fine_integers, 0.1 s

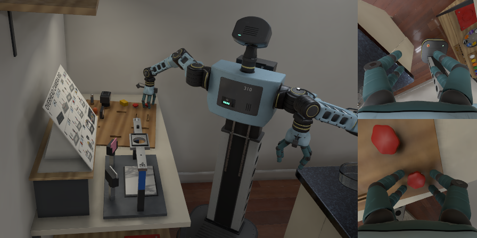R -218 -661 29, 0 0 -100, -99 -17 0, 47, tips 19 -32 131, 19 32 131, -19 32 131, -19 -31 131. L 359 300 300, 0 0 -100, 0 -100 0, 60, tips 19 38 131, 19 -38 131, -19 -37 131, -19 38 131. Base. Camera 1510 353 978, -81 -37 -46, -46 89 9
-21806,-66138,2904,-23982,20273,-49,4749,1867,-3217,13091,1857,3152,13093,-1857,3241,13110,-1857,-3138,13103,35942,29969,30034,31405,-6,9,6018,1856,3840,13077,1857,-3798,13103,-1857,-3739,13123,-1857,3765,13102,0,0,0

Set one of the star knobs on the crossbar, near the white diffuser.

-21627,-65199,2907,-23009,21366,-49,5082,1867,-3347,13127,1857,3361,13118,-1857,3348,13138,-1857,-3386,13131,35951,29988,30023,31401,-8,-5,6028,1856,3871,13082,1857,-3730,13054,-1857,-3775,13124,-1857,3800,13104,-2,-1,1
